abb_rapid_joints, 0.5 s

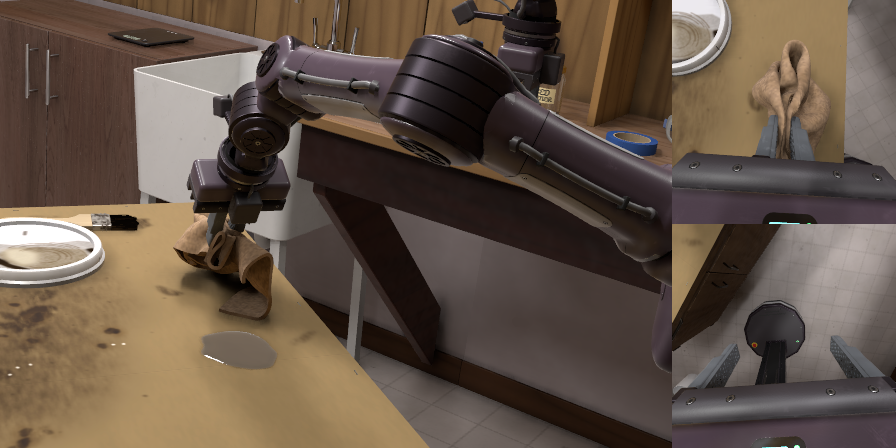R joints 153 31 -109 115 -84 54 167, 360 -109 1165, 0 0 -100, 0 -100 0, 110. L joints 116 24 -120 78 -45 20 109, 667 63 1011, 35 -35 -87, -71 -71 0, 13. Torso joints 684. Camera 105 1173 1492, 33 -88 -34, -92 -38 11
T_ROB_R: MoveAbsJ [153.4,31.2,-109.4,114.9,-83.8,54.4,167.2], vmax, fine, tool0;
T_ROB_R: g_MoveTo 110.0;
T_ROB_L: MoveAbsJ [116.2,24.2,-120.0,77.8,-44.8,20.4,108.6], vmax, fine, tool0;
T_ROB_L: g_MoveTo 13.3;
Set_torso [684.2];

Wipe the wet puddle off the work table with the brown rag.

T_ROB_R: MoveAbsJ [153.4,31.1,-109.5,114.7,-83.8,54.5,167.1], vmax, fine, tool0;
T_ROB_L: MoveAbsJ [121.4,38.7,-122.7,92.9,-45.4,17.7,106.1], vmax, fine, tool0;
T_ROB_L: g_MoveTo 6.8;
